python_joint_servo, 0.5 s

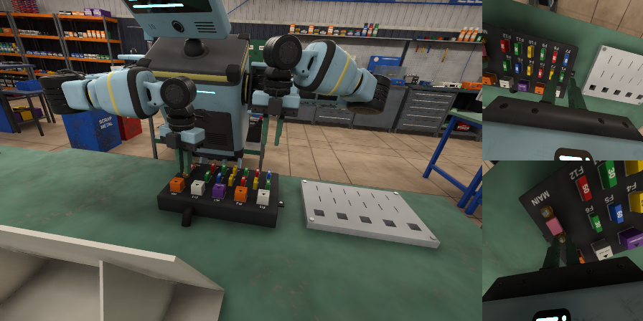R joints 118 4 -85 100 -91 96 -69, 403 61 74, 0 0 -100, 26 96 0, 12. L joints 126 68 -72 132 -71 106 -113, 359 291 171, 0 0 -100, 0 100 0, 21. Torso joints 377. Base. Camera 905 290 371, -89 -12 -44, -16 98 6
right.servo_j([2.058, 0.069, -1.478, 1.743, -1.580, 1.668, -1.202])
right.gripper.move(0.012)
left.servo_j([2.202, 1.184, -1.262, 2.299, -1.243, 1.851, -1.975])
left.gripper.move(0.021)
torso.move(0.377)
base.move(0.000, 0.000, 0.000)

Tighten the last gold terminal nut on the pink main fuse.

right.servo_j([2.058, 0.073, -1.477, 1.751, -1.581, 1.672, -0.980])
right.gripper.move(0.010)
left.gripper.move(0.020)
